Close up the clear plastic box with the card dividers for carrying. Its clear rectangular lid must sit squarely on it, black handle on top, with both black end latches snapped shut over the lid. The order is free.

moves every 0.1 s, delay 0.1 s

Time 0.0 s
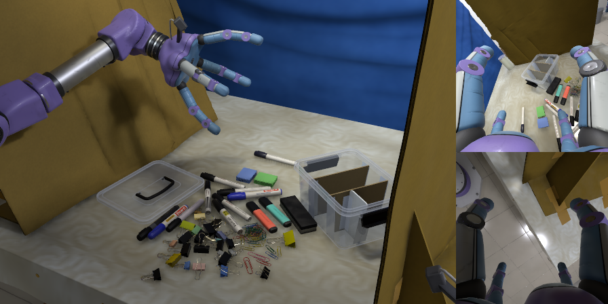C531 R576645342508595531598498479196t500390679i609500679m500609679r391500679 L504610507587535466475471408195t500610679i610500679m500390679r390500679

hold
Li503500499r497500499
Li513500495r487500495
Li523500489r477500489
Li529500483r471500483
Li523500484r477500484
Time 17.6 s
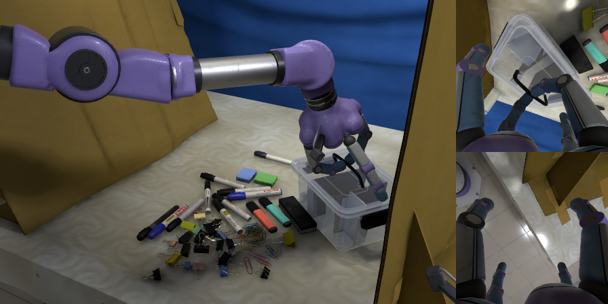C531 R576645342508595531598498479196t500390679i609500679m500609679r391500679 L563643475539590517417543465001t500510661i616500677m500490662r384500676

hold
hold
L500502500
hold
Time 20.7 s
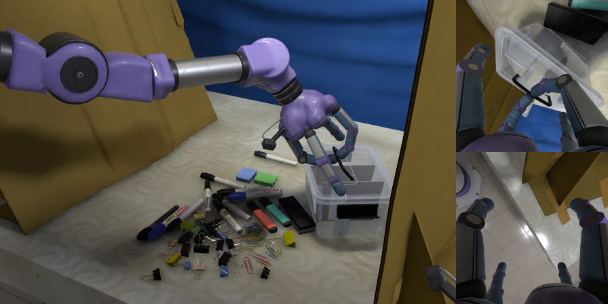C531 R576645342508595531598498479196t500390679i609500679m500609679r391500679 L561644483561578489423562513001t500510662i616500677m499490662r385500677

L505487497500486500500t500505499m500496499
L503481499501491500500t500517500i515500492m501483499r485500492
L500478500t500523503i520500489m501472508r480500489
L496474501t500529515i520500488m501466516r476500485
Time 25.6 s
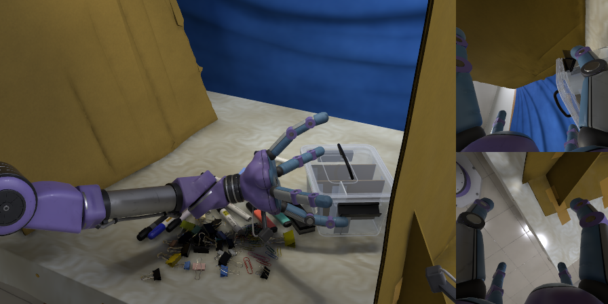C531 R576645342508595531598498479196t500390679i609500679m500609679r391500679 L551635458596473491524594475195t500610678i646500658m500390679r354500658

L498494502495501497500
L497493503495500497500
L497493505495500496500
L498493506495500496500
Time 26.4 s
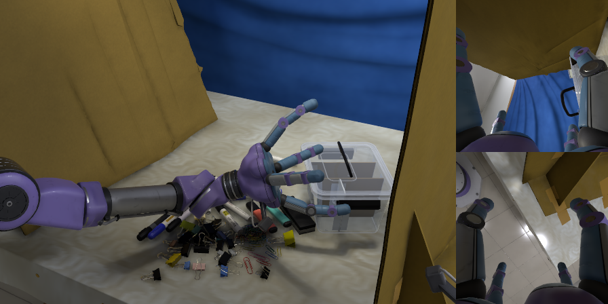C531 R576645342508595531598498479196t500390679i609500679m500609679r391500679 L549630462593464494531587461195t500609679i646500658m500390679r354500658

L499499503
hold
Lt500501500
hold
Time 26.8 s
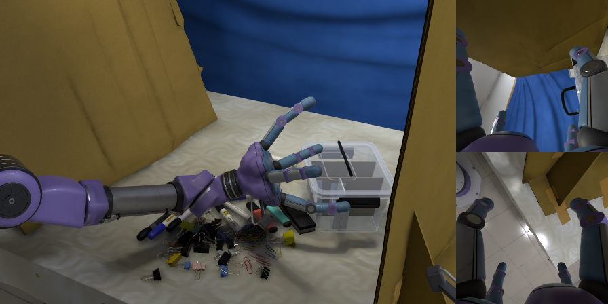C531 R576645342508595531598498479196t500390679i609500679m500609679r391500679 L548630463593463495532585459195t500609679i646500658m500390679r354500658

hold
L500501495501499501500
L500502491502498502500
L500506491504498503500
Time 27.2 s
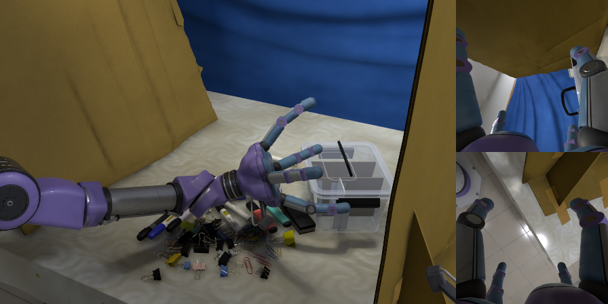C531 R576645342508595531598498479196t500390679i609500679m500609679r391500679 L548630462593464496532586460195t500610679i646500658m500390679r354500658

L501510495505499503500
L502511501505499503500
L502509505505498503500
L502504508504498503500
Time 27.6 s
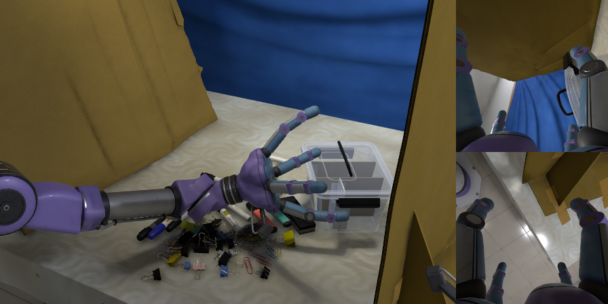C531 R576645342508595531598498479196t500390679i609500679m500609679r391500679 L549634461595468495529590467195t500610679i646500658m500390679r354500658

L501500509
L500497507500500500500
L499495504498500499500
L499493503496500498500
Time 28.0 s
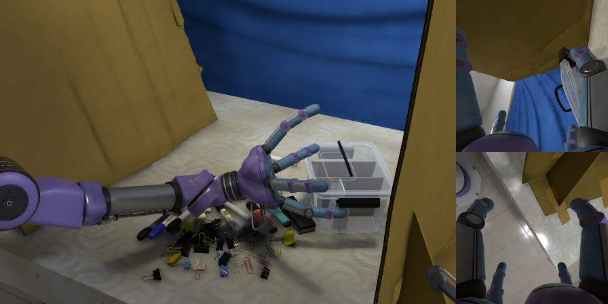C531 R576645342508595531598498479196t500390679i609500679m500609679r391500679 L549634464595469496528591469195t500610679i646500658m500390679r354500658

L498493504495501497500
L498493506495501497500
L498494507496501497500
L498496508496500497500
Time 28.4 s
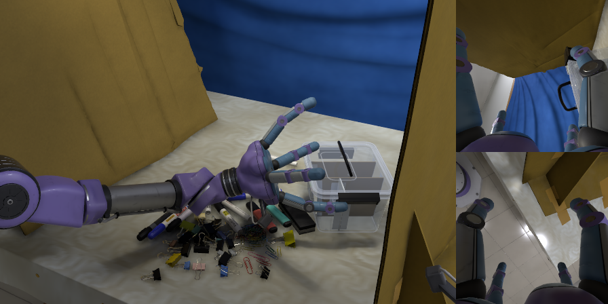C531 R576645342508595531598498479196t500390679i609500679m500609679r391500679 L548631466594466497531588463195t500610679i646500658m500390679r354500658

L499497507497500498500
L499498504
Lt500499500
hold
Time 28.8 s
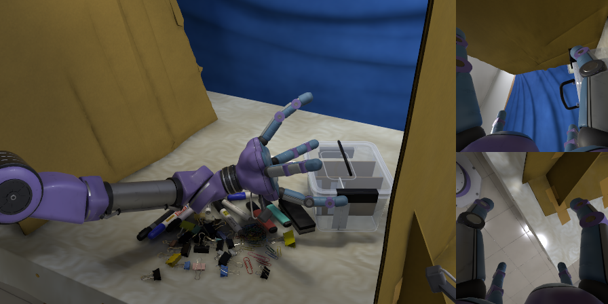C531 R576645342508595531598498479196t500390679i609500679m500609679r391500679 L548629468593463498533586460195t500610679i646500658m500390679r354500658

hold
L493499498
L486496497
L476493497
L471491499501500500500
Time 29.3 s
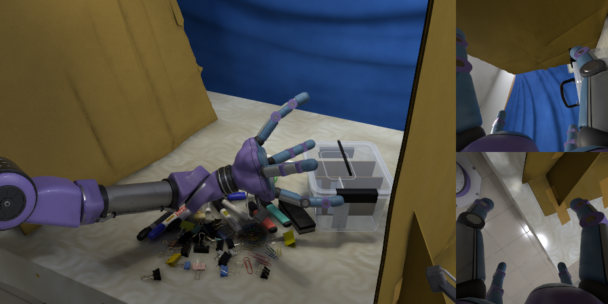C531 R576645342508595531598498479196t500390679i609500679m500609679r391500679 L545629468593464498533586460195t500609679i646500658m500390679r354500658

L467490508503500502500
L468488518506499505500
L475490530510498508500
L485494537513498510500
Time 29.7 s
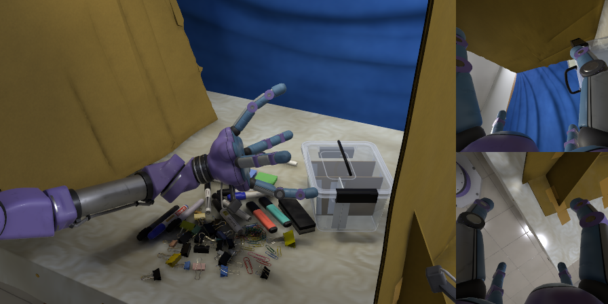C531 R576645342508595531598498479196t500390679i609500679m500609679r391500679 L532625471595468498529589464195t500609679i646500658m500390679r354500658

L498498542515497512500
L507502545516496514500
L511504545517496515500
L512504545516496515500
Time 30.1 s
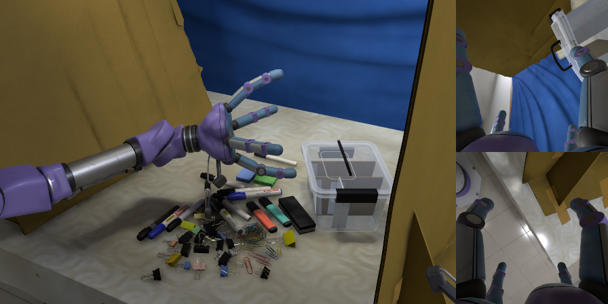C531 R576645342508595531598498479196t500390679i609500679m500609679r391500679 L530624488599485496514598485195t500609679i646500658m500390679r354500658

L513506539514496514500
L514508533513497512500
L517512526511497510500
L520515522509497509500
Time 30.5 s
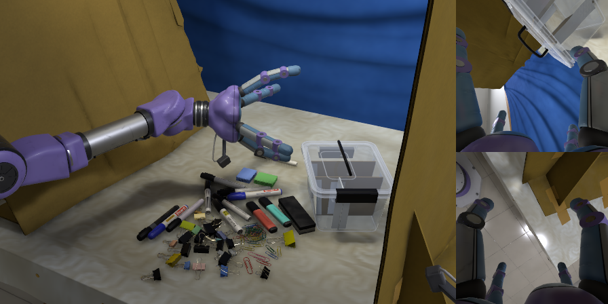C531 R576645342508595531598498479196t500390679i609500679m500609679r391500679 L535627505600505500495600507195t500609679i646500658m500390679r354500658

L522519516506498507500
L522519511505498506500
L519517507504498505500
L515513505503499503500
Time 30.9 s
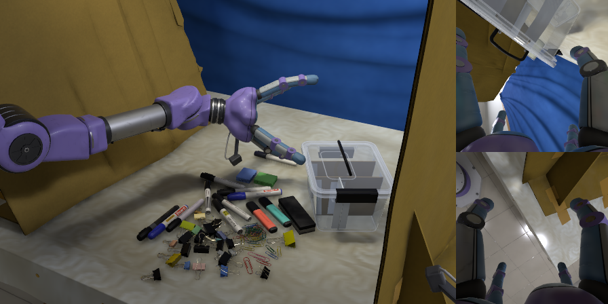C531 R576645342508595531598498479196t500390679i609500679m500609679r391500679 L544635513599514503485597518195t500609679i646500658m500390679r354500658

L508508503501499502500
hold
hold
L505501499500500500500
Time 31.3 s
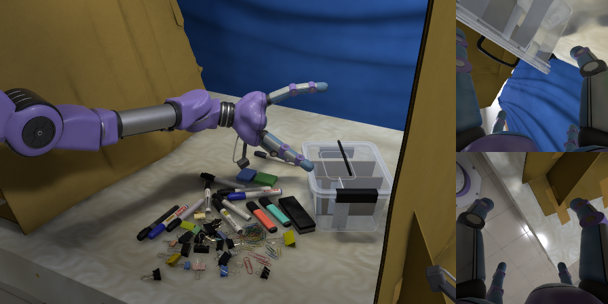C531 R576645342508595531598498479196t500390679i609500679m500609679r391500679 L547638514598517505482596520195t500609679i646500658m500390679r354500658

L510501498500500499500
L516501497500499499500
L519502496501498499500
L518502494501498499500
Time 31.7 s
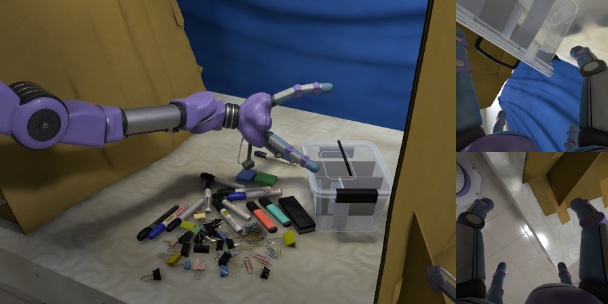C531 R576645342508595531598498479196t500390679i609500679m500609679r391500679 L551639513599516505483597520195t500609679i646500658m500390679r354500658

L515502493501498499500
L509502493501499499500
L505501492500501499500
L501501492499503500500
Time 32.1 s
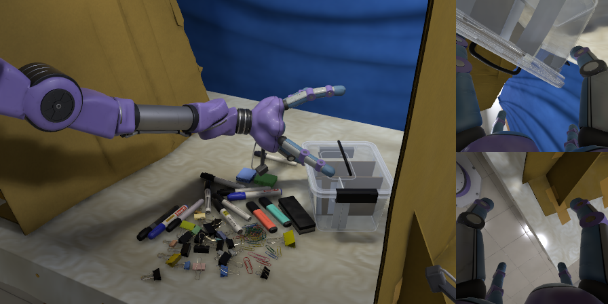C531 R576645342508595531598498479196t500390679i609500679m500609679r391500679 L557639511599514508485597521195t500609679i646500658m500390679r354500658

L499500492499504500500
L497500492499504499500
L496500492499503499500
L497500493500502499500
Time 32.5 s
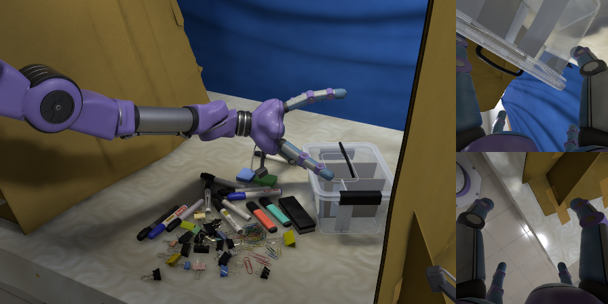C531 R576645342508595531598498479196t500390679i609500679m500609679r391500679 L557639507599513503487597521195t500609679i646500658m500390679r354500658

L498500494t500501500
hold
L500500498499501500500
hold
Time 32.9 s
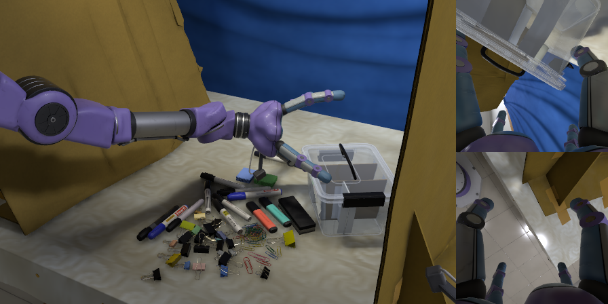C531 R576645342508595531598498479196t500390679i609500679m500609679r391500679 L556639505599512501488597521195t500610679i646500658m500390679r354500658

hold
L508498502499498503500t500499500
L516496505499497506500
L514492504
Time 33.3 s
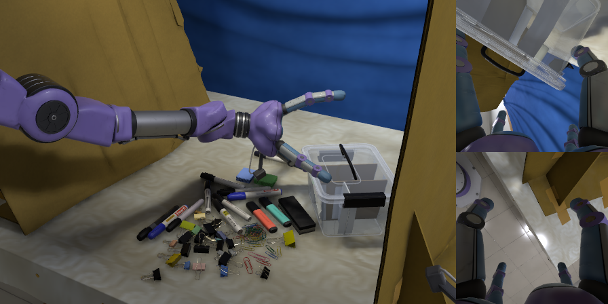C531 R576645342508595531598498479196t500390679i609500679m500609679r391500679 L557639505599514501486597520195t500610679i646500658m500390679r354500658

L505492502
L499495503
L499496506
L500496508501500500500t500499501
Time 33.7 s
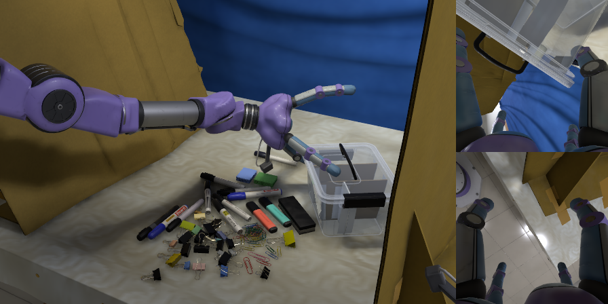C531 R576645342508595531598498479196t500390679i609500679m500609679r391500679 L561637506598518502482596519195t500611678i646500658m500390679r354500658

L500496507502500500500
L500495505t500498501
L500495505502500500500
L500494505
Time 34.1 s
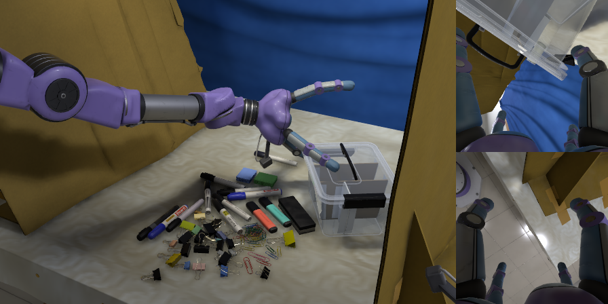C531 R576645342508595531598498479196t500390679i609500679m500609679r391500679 L561635509598518503482596521195t500611679i646500658m500390679r354500658

L500492504501500500500t500498501
L500491502501500501500
L500491500502500501500
L501492498502500500500
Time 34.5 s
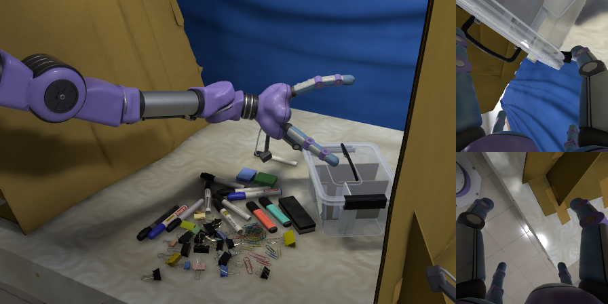C531 R576645342508595531598498479196t500390679i609500679m500609679r391500679 L561632511598518503482596523195t500610679i646500658m500390679r354500658

L501492497t500499500
L500492496501500500500
L500492495501500500500
L500494494501500499500t500500499
